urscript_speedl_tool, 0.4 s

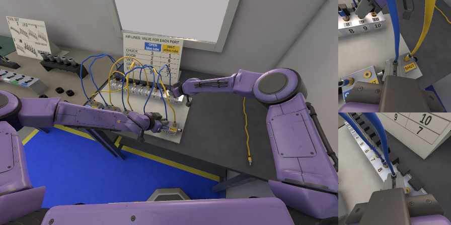R 15 556 572, -49 70 52, 73 0 68, 11. L -21 555 352, 53 71 47, 66 0 -75, 11. Base. Camera 1486, 0 80 60, 100 0 0

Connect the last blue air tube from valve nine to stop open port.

speedl(in_tool([-0.001, -0.001, -0.001, 0.00, 0.01, 0.00]), a=5) # right
rq_move(192) # right
speedl(in_tool([0.001, 0.001, -0.001, 0.00, 0.00, 0.00]), a=5) # left
rq_move(180) # left
set_base([0.000, 0.000, 0.000])
